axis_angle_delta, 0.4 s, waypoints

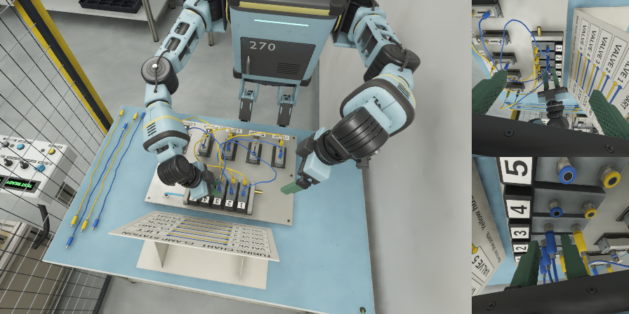R 587 -138 88, -20 49 -85, -93 -36 1, 28. L 619 75 345, -9 -37 -93, 97 -25 1, 110. Base. Camera 943 -26 911, -51 -7 -86, -15 99 1

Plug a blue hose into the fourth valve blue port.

right position: 0.1 -3.9 12.7; rotation: -0.57 -0.14 -0.81 18.7
left position: 0.0 0.0 -0.1
base: 0.0 0.0 0.0
